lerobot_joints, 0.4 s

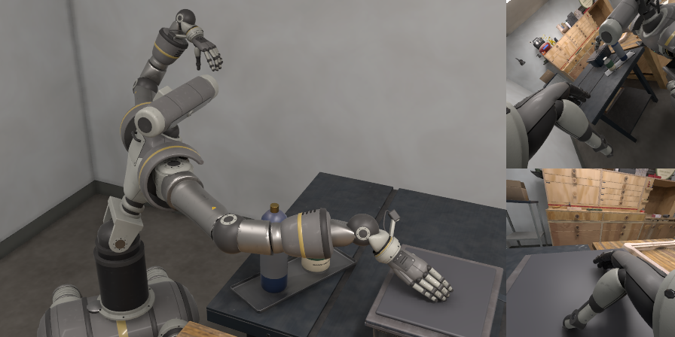R joints 118 83 -78 59 -114 46 -110, 663 -758 176, 62 6 -78, 21 -97 10, 81, tips 18 -16 100, 18 97 100, 3 97 101, -9 100 96, -23 95 80. L joints 125 84 -39 99 139 -105 -25, 443 363 379, 8 -19 -98, -36 91 -21, 81, tips 13 10 103, 18 -89 104, 3 -90 105, -11 -90 102, -24 -88 86. Torso joints 143. Camera -91 -1706 1049, 29 84 -45, 94 -33 -1
{"right_j1.pos": 118.0, "right_j2.pos": 83.4, "right_j3.pos": -77.8, "right_j4.pos": 59.1, "right_j5.pos": -114.1, "right_j6.pos": 46.2, "right_j7.pos": -109.7, "right_grip.pos": 100, "right_thumb_x.pos": 17.8, "right_thumb_y.pos": -16.5, "right_thumb_z.pos": 100.0, "right_index_x.pos": 17.6, "right_index_y.pos": 97.0, "right_index_z.pos": 99.8, "right_middle_x.pos": 3.3, "right_middle_y.pos": 97.4, "right_middle_z.pos": 100.8, "right_ring_x.pos": -8.9, "right_ring_y.pos": 100.3, "right_ring_z.pos": 96.2, "right_little_x.pos": -23.2, "right_little_y.pos": 95.3, "right_little_z.pos": 80.3, "left_j1.pos": 125.5, "left_j2.pos": 84.4, "left_j3.pos": -39.3, "left_j4.pos": 98.6, "left_j5.pos": 138.5, "left_j6.pos": -104.5, "left_j7.pos": -24.8, "left_grip.pos": 100, "left_thumb_x.pos": 12.6, "left_thumb_y.pos": 10.3, "left_thumb_z.pos": 103.3, "left_index_x.pos": 17.7, "left_index_y.pos": -89.0, "left_index_z.pos": 104.3, "left_middle_x.pos": 3.4, "left_middle_y.pos": -89.5, "left_middle_z.pos": 105.3, "left_ring_x.pos": -10.5, "left_ring_y.pos": -90.1, "left_ring_z.pos": 102.1, "left_little_x.pos": -23.6, "left_little_y.pos": -87.9, "left_little_z.pos": 85.7, "t1.pos": 142.7}

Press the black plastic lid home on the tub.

{"right_j1.pos": 122.3, "right_j2.pos": 84.2, "right_j3.pos": -73.8, "right_j4.pos": 62.1, "right_j5.pos": -116.8, "right_j6.pos": 54.4, "right_j7.pos": -111.4, "right_grip.pos": 100, "right_thumb_x.pos": 12.7, "right_thumb_y.pos": -18.1, "right_thumb_z.pos": 99.2, "right_index_x.pos": 17.6, "right_index_y.pos": 97.0, "right_index_z.pos": 99.8, "right_middle_x.pos": 3.1, "right_middle_y.pos": 96.7, "right_middle_z.pos": 100.9, "right_ring_x.pos": -10.5, "right_ring_y.pos": 97.9, "right_ring_z.pos": 97.4, "right_little_x.pos": -23.2, "right_little_y.pos": 95.2, "right_little_z.pos": 80.4, "left_j1.pos": 125.3, "left_j2.pos": 84.4, "left_j3.pos": -39.4, "left_j4.pos": 98.6, "left_j5.pos": 138.5, "left_j6.pos": -104.4, "left_j7.pos": -24.9, "left_grip.pos": 100, "left_thumb_x.pos": 12.6, "left_thumb_y.pos": 10.3, "left_thumb_z.pos": 103.3, "left_index_x.pos": 17.7, "left_index_y.pos": -89.0, "left_index_z.pos": 104.3, "left_middle_x.pos": 3.4, "left_middle_y.pos": -89.5, "left_middle_z.pos": 105.3, "left_ring_x.pos": -10.5, "left_ring_y.pos": -90.1, "left_ring_z.pos": 102.1, "left_little_x.pos": -23.6, "left_little_y.pos": -87.9, "left_little_z.pos": 85.7, "t1.pos": 142.7}
